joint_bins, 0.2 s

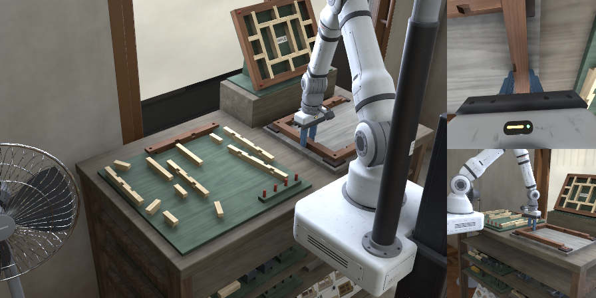R joints 26 39 119 2 20 -28, 515 -203 38, 0 -1 -100, 1 100 -1, 30. Torso joints 588. Camera -490 996 996, 65 -53 -54, -63 -78 1

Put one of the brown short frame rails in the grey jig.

127 128 127 125 129 131 103 128
